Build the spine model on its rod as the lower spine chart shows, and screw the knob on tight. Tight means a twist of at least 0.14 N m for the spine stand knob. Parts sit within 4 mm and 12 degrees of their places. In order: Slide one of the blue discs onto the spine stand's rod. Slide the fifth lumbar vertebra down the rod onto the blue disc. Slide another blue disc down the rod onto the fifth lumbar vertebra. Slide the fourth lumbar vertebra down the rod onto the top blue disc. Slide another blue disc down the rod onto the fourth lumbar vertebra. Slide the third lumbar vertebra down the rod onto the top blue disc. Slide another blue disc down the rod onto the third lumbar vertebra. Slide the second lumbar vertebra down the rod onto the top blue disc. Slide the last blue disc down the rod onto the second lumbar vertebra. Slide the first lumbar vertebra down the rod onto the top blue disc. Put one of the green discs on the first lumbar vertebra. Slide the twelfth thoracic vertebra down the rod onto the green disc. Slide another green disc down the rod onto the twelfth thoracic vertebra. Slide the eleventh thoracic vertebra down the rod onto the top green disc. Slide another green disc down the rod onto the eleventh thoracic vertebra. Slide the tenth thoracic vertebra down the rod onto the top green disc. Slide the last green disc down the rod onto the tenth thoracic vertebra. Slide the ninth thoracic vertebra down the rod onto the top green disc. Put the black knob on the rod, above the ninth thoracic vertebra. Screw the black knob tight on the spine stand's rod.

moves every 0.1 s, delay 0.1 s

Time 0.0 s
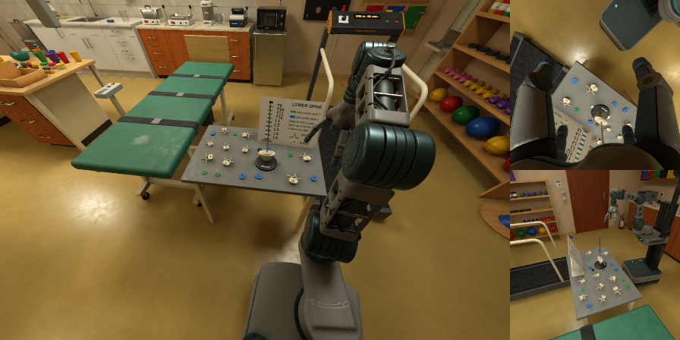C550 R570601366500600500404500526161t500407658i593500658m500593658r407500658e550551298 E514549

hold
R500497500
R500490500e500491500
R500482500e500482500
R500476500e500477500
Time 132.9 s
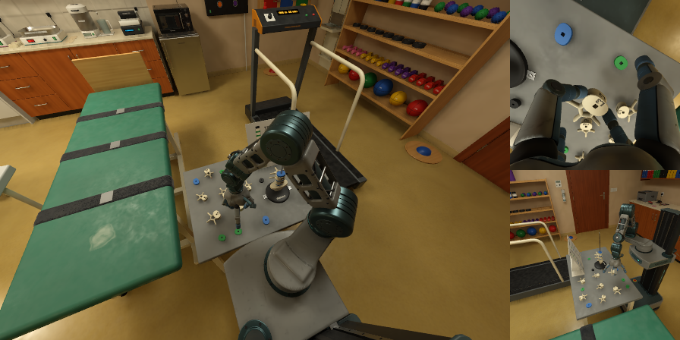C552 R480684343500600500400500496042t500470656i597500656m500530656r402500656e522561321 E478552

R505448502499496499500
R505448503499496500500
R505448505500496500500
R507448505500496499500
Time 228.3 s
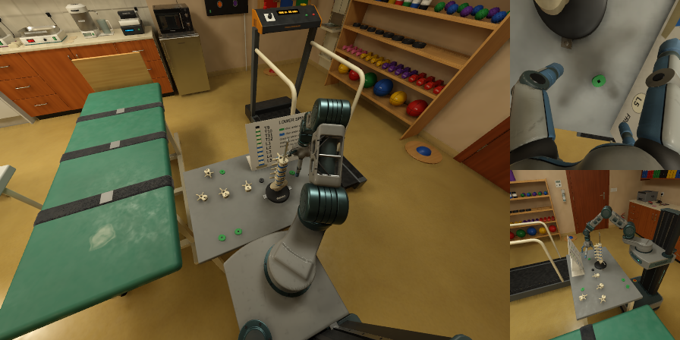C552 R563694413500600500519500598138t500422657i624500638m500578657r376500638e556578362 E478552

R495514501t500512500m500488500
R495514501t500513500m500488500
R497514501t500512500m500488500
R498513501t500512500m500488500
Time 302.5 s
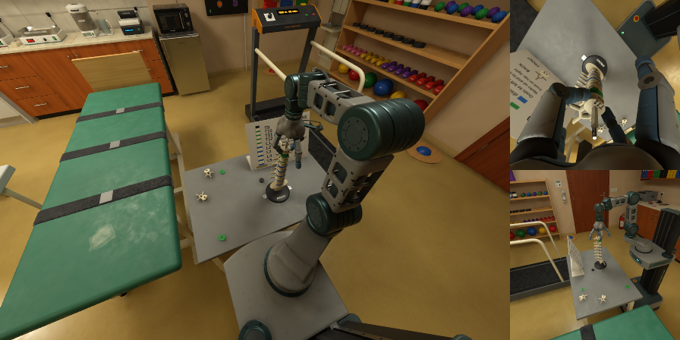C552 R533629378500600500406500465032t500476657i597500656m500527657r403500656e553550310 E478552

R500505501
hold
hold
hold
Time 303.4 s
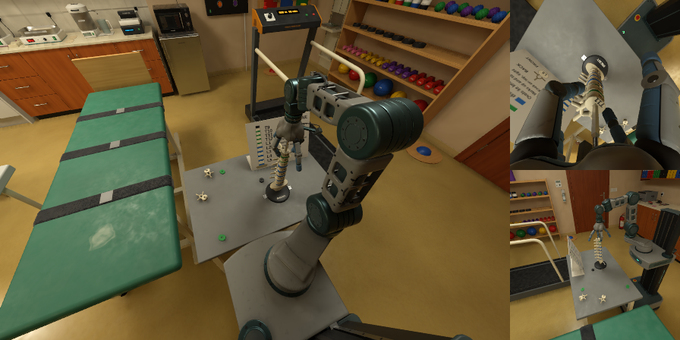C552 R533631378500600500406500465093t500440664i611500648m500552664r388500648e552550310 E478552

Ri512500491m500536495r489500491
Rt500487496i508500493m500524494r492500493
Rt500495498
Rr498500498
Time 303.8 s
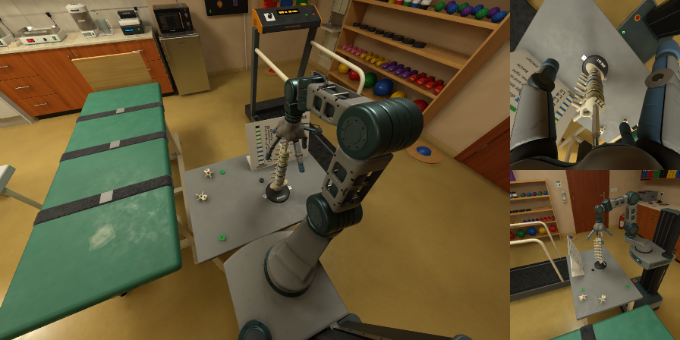C552 R533631378500600500406500465161t500408658i623500639m500590659r377500639e552550310 E478552

R500497500t500511499m500491499
R500493500
R500485499t500510499m500490499
R500475498t500510499m500490499
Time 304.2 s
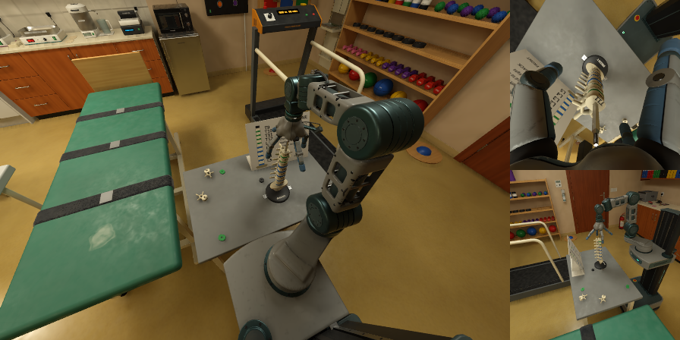C552 R533628378500600500406500465144t500419658i624500638m500582658r376500638e553550309 E478552

R499465498t500512500m500489500
R498458499t500512500m500489500
R495454498500503500500t500513500m500489500
R494453495500507500500t500512500m500489500
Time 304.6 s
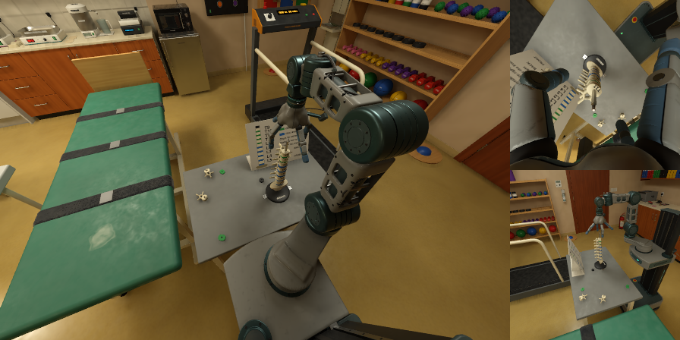C552 R533611377500600501406500466118t500433657i624500638m500570658r376500638e552549307 E478552

R488458489499511500500t500512500m500489500
R479466483499515500500t500512500m500489500
R471479477499518500500t500512500m500489500
R467493472499518500500t500512495m500488500
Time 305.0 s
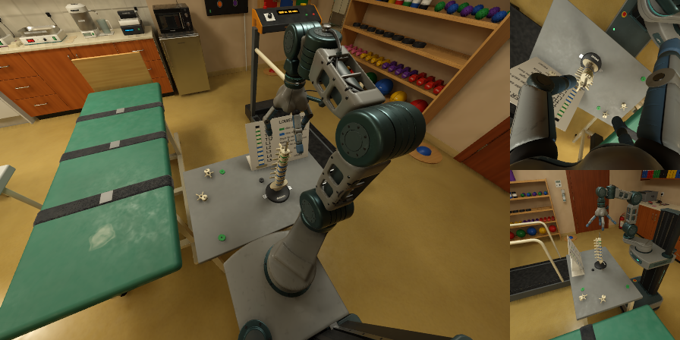C552 R525597370500600501401500486089t500449657i624500638m500557658r376500638e550549305 E478552

R466506469499518500500t500512485m500488498
R466513470499518500500t500512477m500488489
R466517470499518500500t500512476m500488480
R465519470500518500500t500504488m500487472
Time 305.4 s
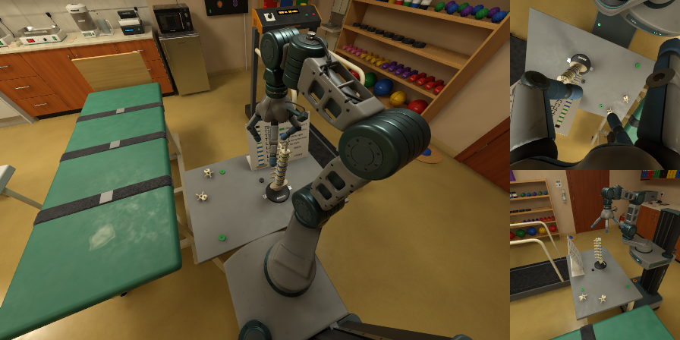C552 R510601358500600500401500512058t500465635i624500638m500541649r376500638e551550300 E478552

R466521470500518500500t500503493m500489479
R467523471500518500500t500499499m500500501e507500507
R468525472500518500500t500504496i498500501m500499503r502500502e506499511
R470524472500518500500t500499500i500500499m500501499r500500501e501501510
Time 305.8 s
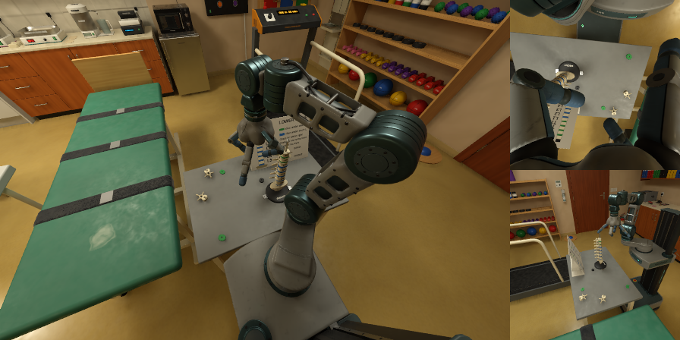C552 R497612346501600501407501537048t500468629i624500639m500535636r376500638e553552303 E478552

R470523472499519501500t500502499i498500502m500495492r502500502e495503509
R469525473499519501500t500503498i495500504m500492490r506500505e491501510
R471528475499519501500t500502500i501500499m500498496r499500499
R473531477499519501500i502500498
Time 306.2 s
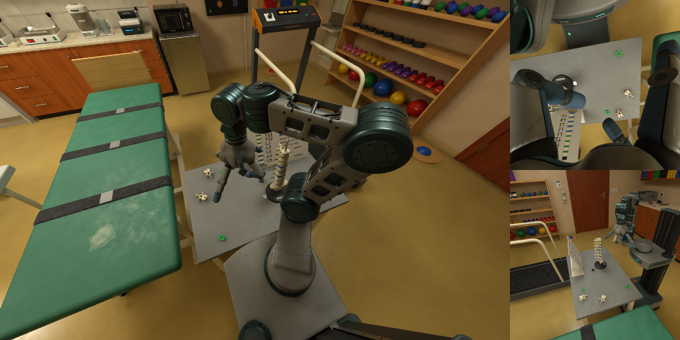C552 R484622335501600501421500561040t500470628i620500641m500528627r380500641e550552307 E478552

R475533479499518501500
R477535480500518501500m500501500
R478537480500519501500
R480539480499519501500
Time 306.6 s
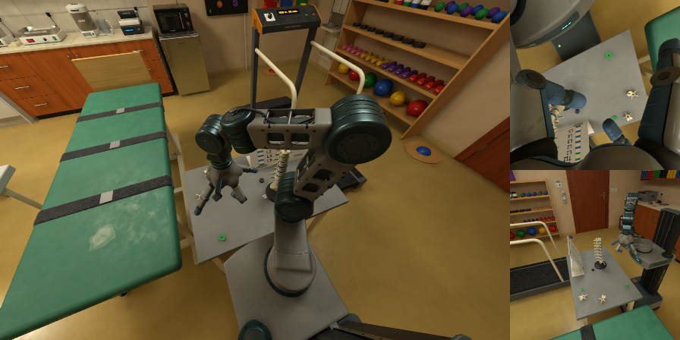C552 R474636327501600501439500579042t500470628i624500638m500530628r376500638e541551312 E478552

R482541482499519501500
R484542483499519501500
R485543485499519502500
R487544488499519502500
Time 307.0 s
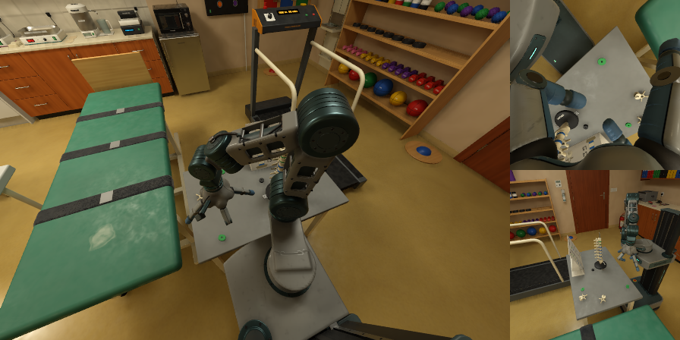C552 R467654320501600500462500593042t500470628i624500638m500530627r376500638e527549315 E478552

R488544491500519501500e460505503
R489544492500519501500e459509502
R491545492499519501500
R491546493499519501500
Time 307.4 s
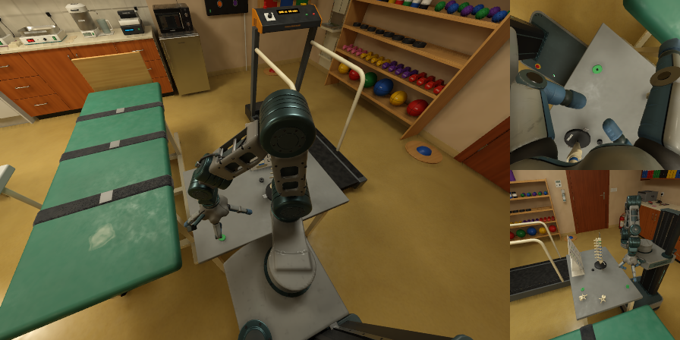C552 R462674316501600501491500600042t500470628i624500638m500530627r376500638e508552315 E478552

R493548494499519501500
R496547496499519502500
R497547496499516502500
R496547497500511501500
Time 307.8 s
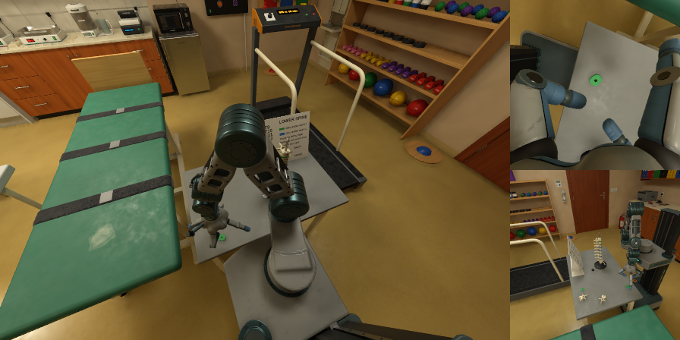C552 R460692315501600500512500599042t500470628i624500638m500530627r376500638e487560315 E478552

R497544498
R499536499
R500526499499502501500
R500516499
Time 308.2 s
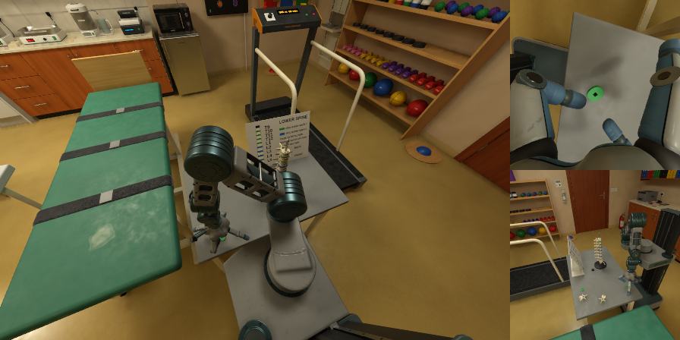C552 R459707314501600500517500599042t500470628i624500638m500530627r376500638e473571314 E478552

R500509500
hold
hold
hold
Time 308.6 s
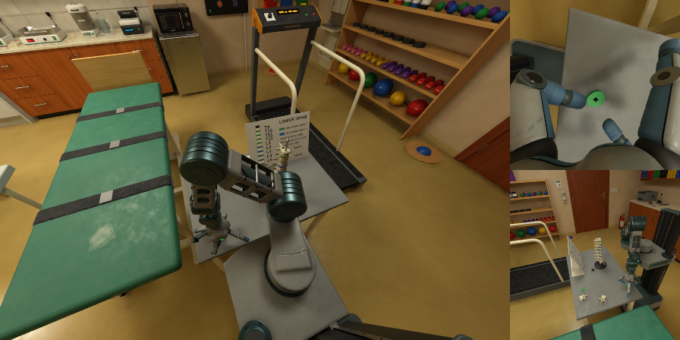C552 R459709314500600500518500598042t500470628i624500638m500530627r376500638e471573315 E478552

R500502500
R500505500500499500500
R500508500
R500510500
R500511501500499500500
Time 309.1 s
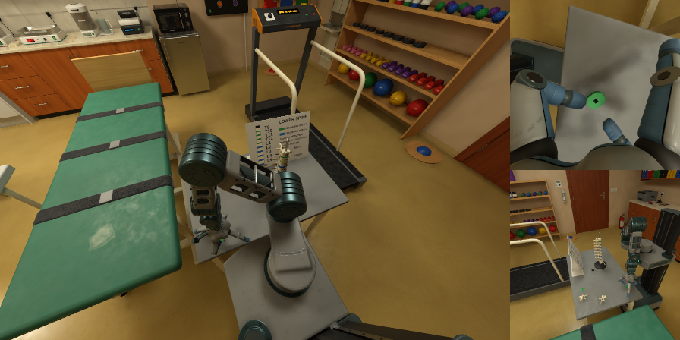C552 R459712314500600500517500599042t500470628i624500638m500530627r376500638e469576315 E478552

R499510501
R499507500
R500505500
R500504500
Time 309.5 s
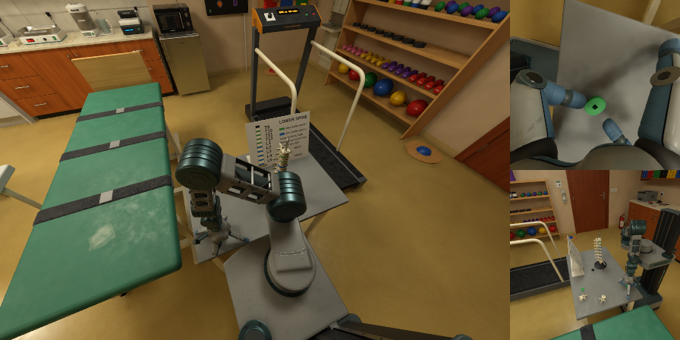C552 R459716315500600500516500599042t500470628i624500638m500530627r376500638e467579315 E478552

R500504500
R500505500
R500505500i499500501
R500505500
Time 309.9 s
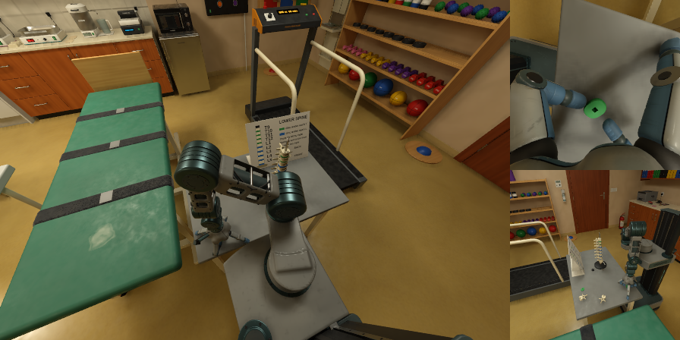C552 R459717315500600500516500599042t500470628i625500637m500530627r375500637e466580315 E478552

R500506500i498500502
R500506500r502500502
Rr503500503
Ri497500503
Rr504500504
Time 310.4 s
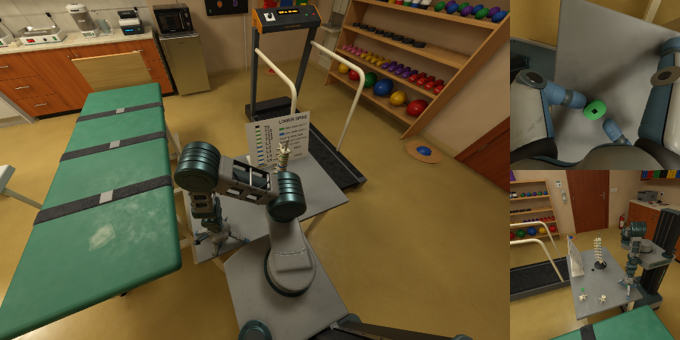C552 R459717315500600500516500599042t500470628i626500636m500530627r374500636e466581315 E478552

Ri496500504r505500505
hold
Rr506500505
Rt500505499i497500502m500495500r503500503
Ri498500502r502500502
Rt500505499m500495500
Rt500505500i498500502m500495500
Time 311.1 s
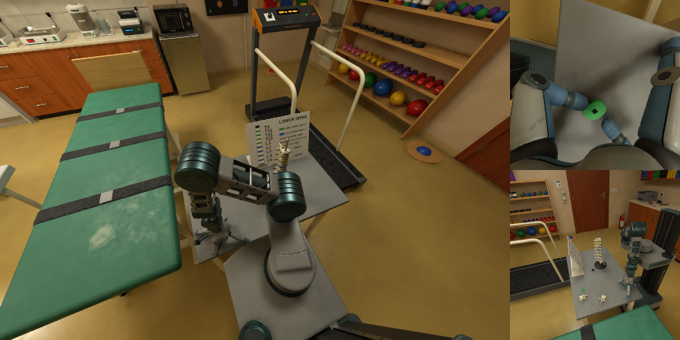C552 R459718315500600500516500599032t500475627i626500636m500526627r373500635e466581315 E478552

Rt500505500m500495500
Rt500505500m500495500
Rt500505500m500495500
Rt500505500m500495500
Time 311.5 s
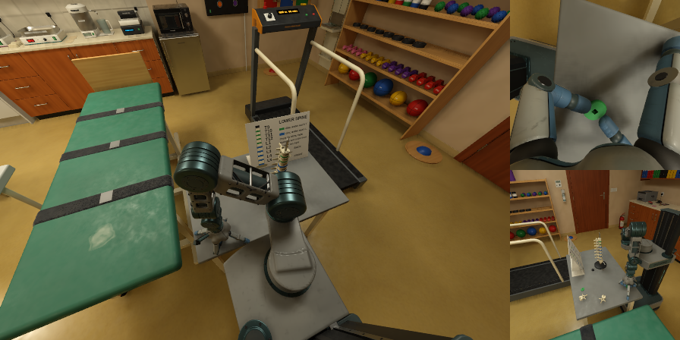C552 R459718315500600500516500599022t500480627i626500636m500521628r373500636e466581315 E478552

Rt500500499m500499499
Rt500501498i495500505m500497497r505500505
Ri493500507r507500507
Rt500502499m500497498
hold
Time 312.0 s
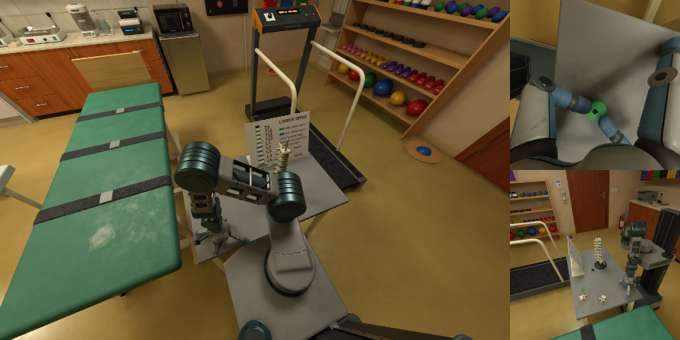C552 R459718315500600500516500599021t500481627i626500636m500520627r374500636e466581315 E478552

hold
hold
hold
R501503500
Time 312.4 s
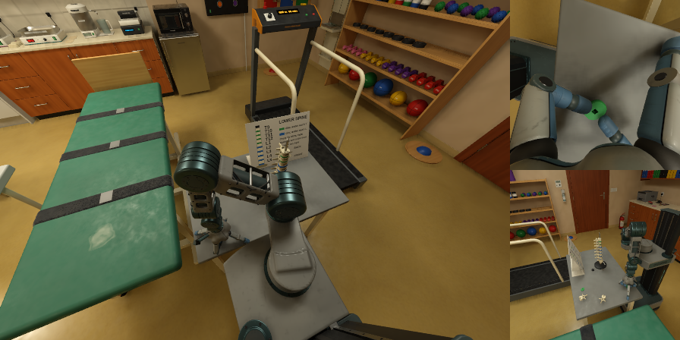C552 R459717315500600500516500599021t500481627i626500636m500520627r374500636e466581315 E478552

R501499500
R500496500
R500494500i493500507r507500507
R501493500i492500506r508500506
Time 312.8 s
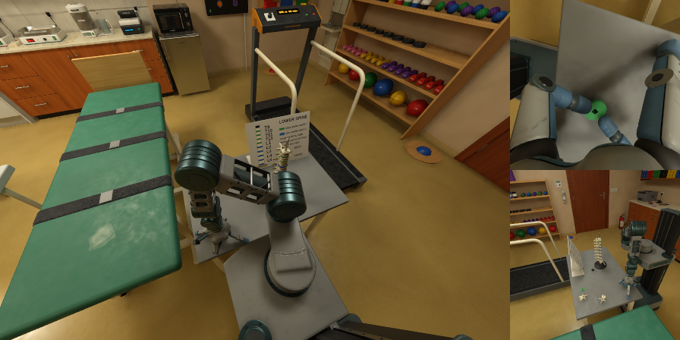C552 R459716315500600500516500599021t500481627i621500641m500520627r379500641e467579315 E478552

R501492500i492500506r508500506
R500491500i493500505r507500505
R500490500i493500505r507500505
R500490500i493500505r507500505
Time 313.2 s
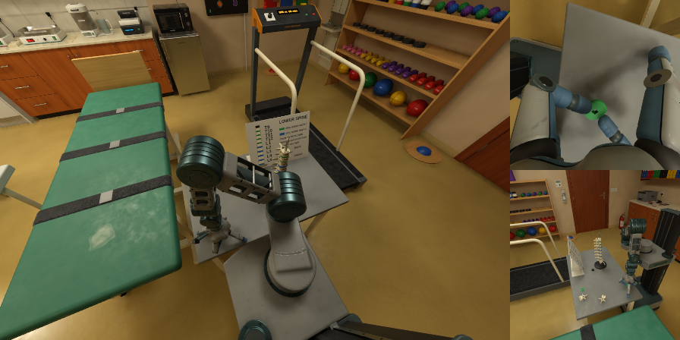C552 R459712315500600500516500599021t500481627i612500648m500520627r388500648e469575315 E478552

R500491500i493500504r507500505
R500495501
Ri497500502r502500501
R500500500i496500502r499500499
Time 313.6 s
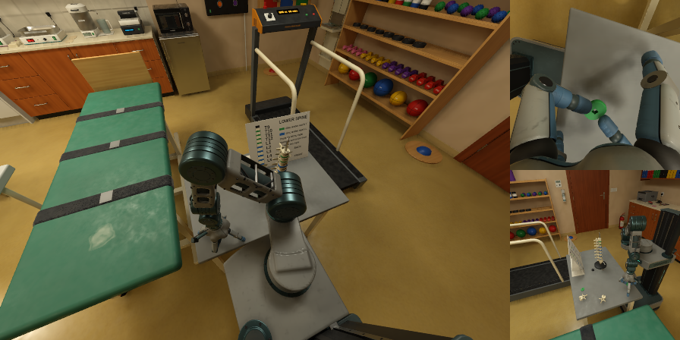C552 R459709315500600500516500599021t500481627i605500652m500520627r394500652e471573315 E478552

hold
Ri498500501r501500500
R500498500
R500493500r503500502
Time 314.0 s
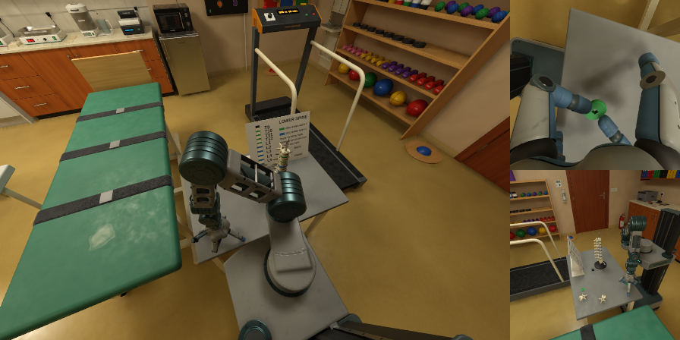C552 R459709315500600500516500599021t500481627i602500653m500520627r395500652e471573315 E478552

R501485501r503500502
R501477502e525483502
R500468502e536478502
R501460501e544475501
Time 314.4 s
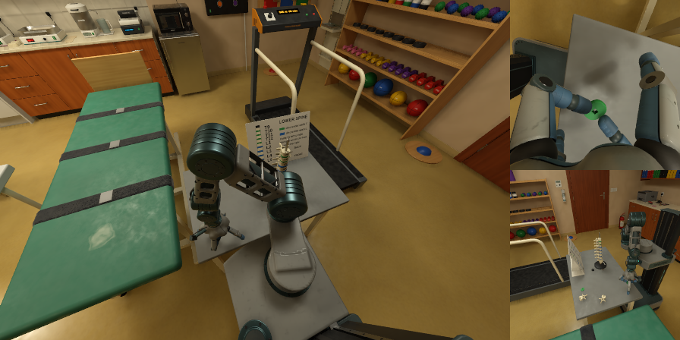C552 R459699315500600500516500599021t500481627i603500653m500520627r397500654e481565315 E478552

R502453500e548473500
R503448501e551473501
R504446503
R505447504
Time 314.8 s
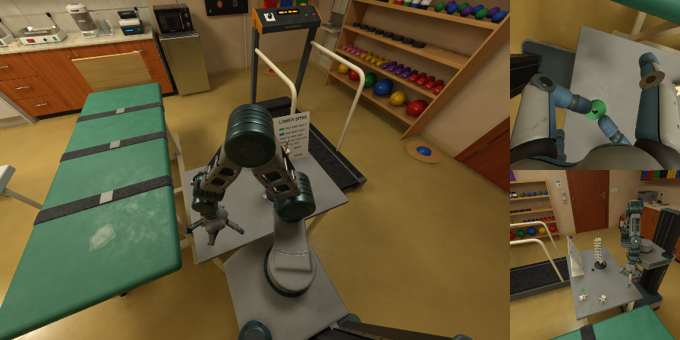C552 R460679316499600500516500599021t500481627i603500653m500520627r398500654e502555315 E478552

R506446505500499499500
R508446506500497499500
R509447507500495499500
R511447508500493499500
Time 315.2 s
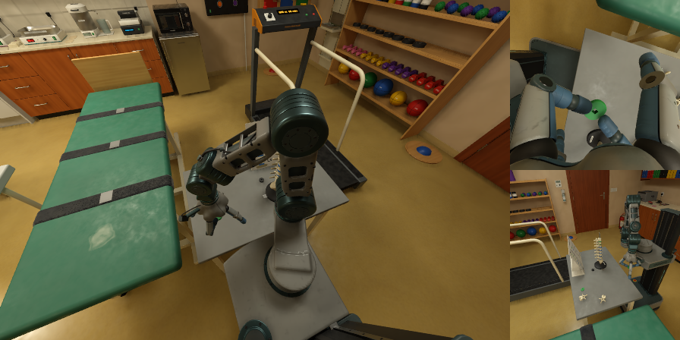C552 R464653318499600500511500599020t500481627i603500653m500520627r398500654e523550315 E478552

R513447509500492499500
R515448511500492499500
R517450513500492499500
R518452515500492499500
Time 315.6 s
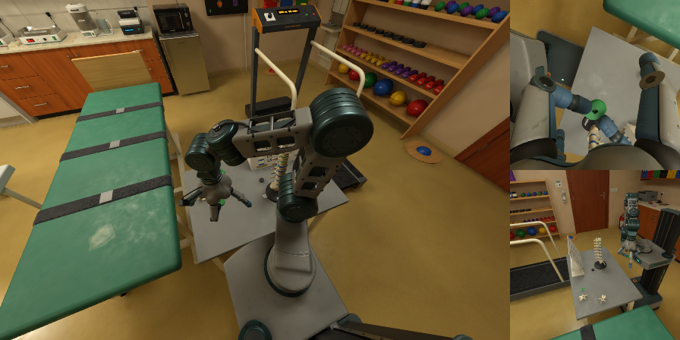C552 R470634322499600500500500600020t500481627i603500653m500520627r398500654e540550313 E478552

R521455518500493499500
R525458522500493499500
R528461525500492499500
R531464527500492499500
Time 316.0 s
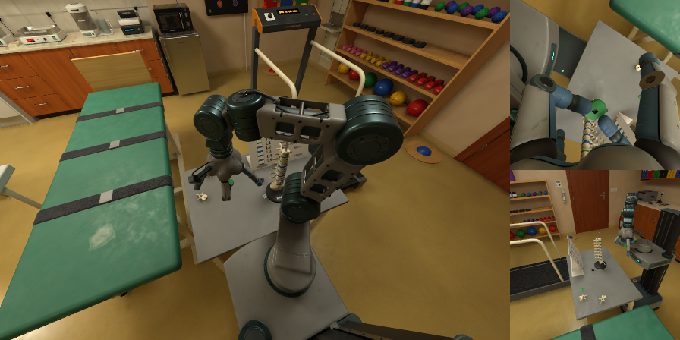C552 R480616331499600500489500599020t500481627i603500653m500520627r398500654e550551309 E478552

R532468529500492498500
R534471531500492499500
R536476532500492499500
R537480532500492499500
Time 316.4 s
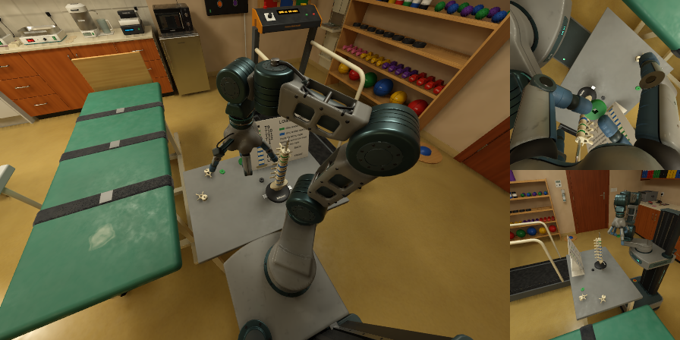C552 R495605343500600500478500597020t500481627i603500653m500520627r398500654e554551303 E478552

R537485534500492499500
R538489537500493499500
R540492538500493500500
R540494539501492500500
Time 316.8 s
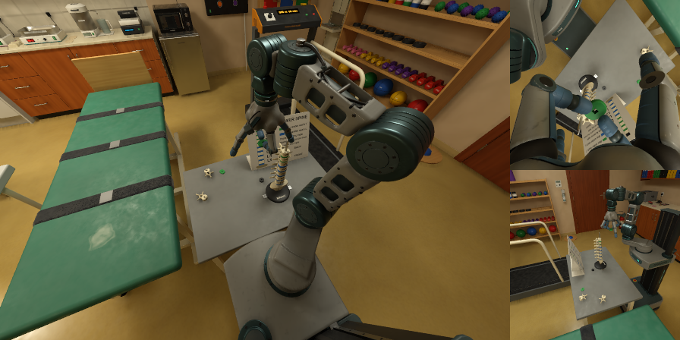C552 R511599357499600499467501594020t500481627i603500653m500520627r398500654e553550301 E478552

R540499539501493499500
R540506538501495499500
R536516534501497499500
R529525528
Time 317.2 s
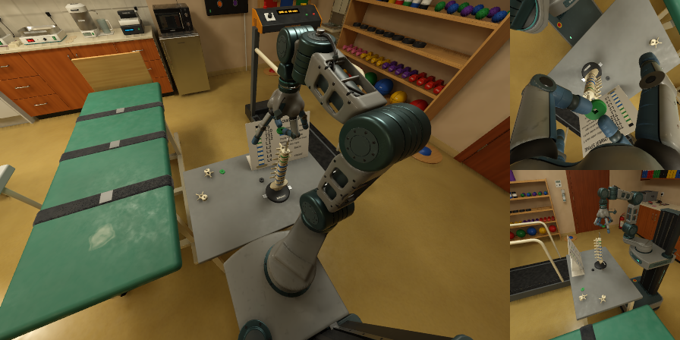C552 R527601372500600499459500591020t500481627i603500653m500520627r398500654e552549305 E478552

R519529521
R512528513
R506523507501500500500
R503516503
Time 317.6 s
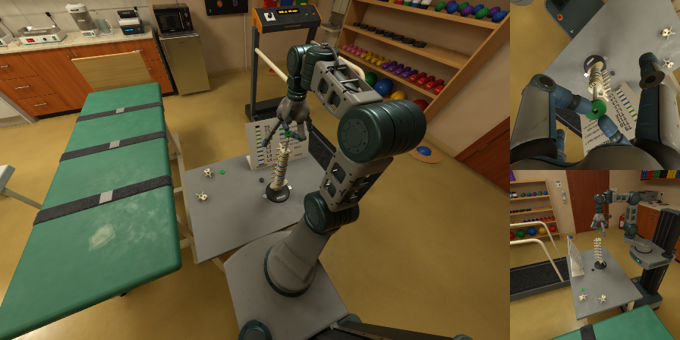C552 R533613378500600500459500591020t500481627i603500653m500520627r398500654e552549308 E478552

R501508501
hold
hold
hold
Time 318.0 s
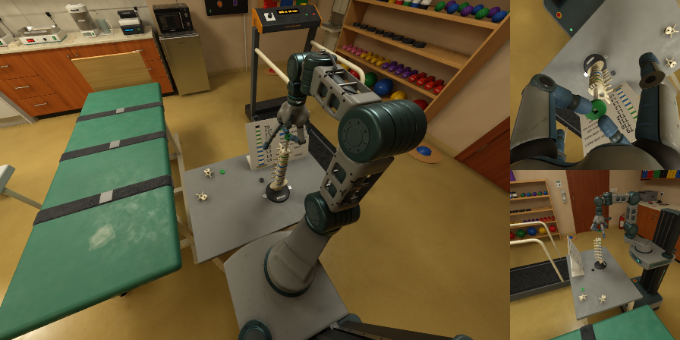C552 R533615378500600500459500591020t500481627i603500653m500520627r398500654e552549308 E478552

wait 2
R499500501500499500500
hold
R499501501
R500502500
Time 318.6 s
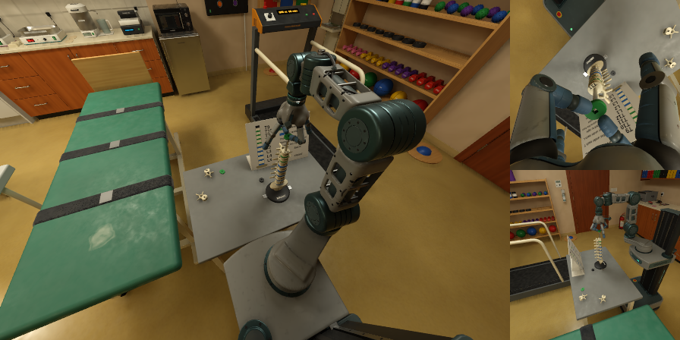C552 R533615378500600500458500591020t500481627i603500653m500520627r398500654e552549309 E478552

R500502500
R500502500
hold
R500502501
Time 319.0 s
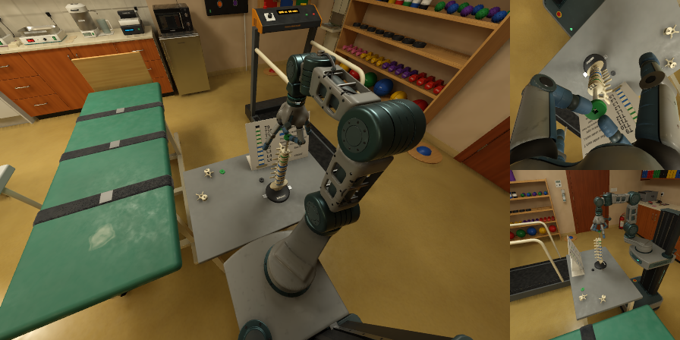C552 R533616378500600500458500591020t500481627i603500653m500520627r398500654e552549309 E478552

hold
R500502500
R500503501
R500503501
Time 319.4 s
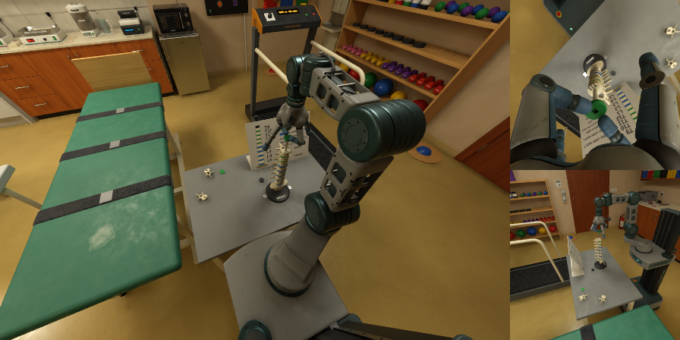C552 R533617378500600500458500591020t500481627i603500653m500519627r398500654e552549309 E478552

R500502501m500498499r500500499
R500502501
R500503501t500502498
hold
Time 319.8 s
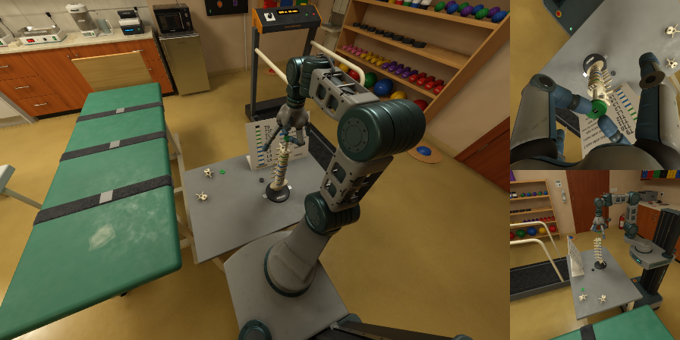C552 R533617378500600500458500591020t500481627i603500653m500519627r398500653e552549309 E478552

R500502500
Rr500500501
hold
hold
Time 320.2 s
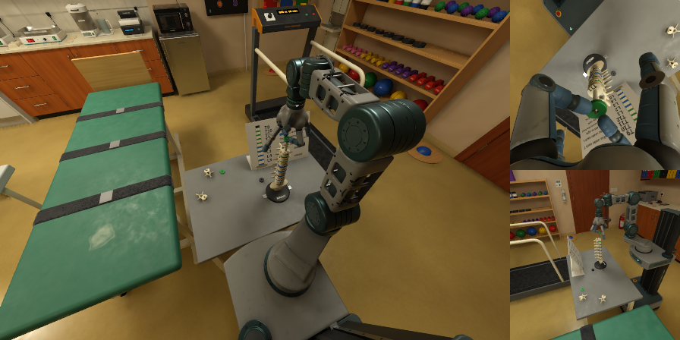C552 R533618378500600500458500591020t500481627i603500653m500519627r397500653e552549309 E478552

Rt500502499
R500501500
R499502500
R499502500
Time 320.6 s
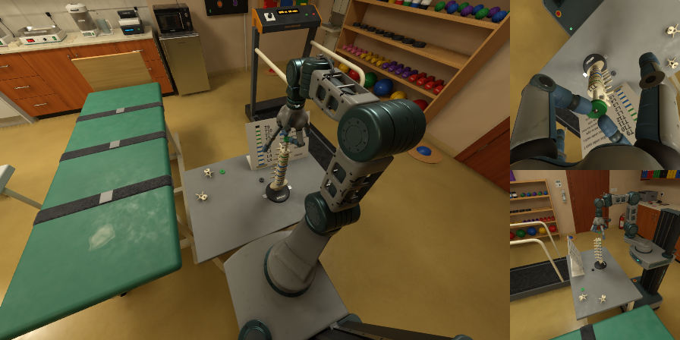C552 R533618378500600500458500591020t500481627i603500653m500519627r398500654e552549309 E478552

R500502500r499500499
R500502500
R500502500
R500502500r501500500
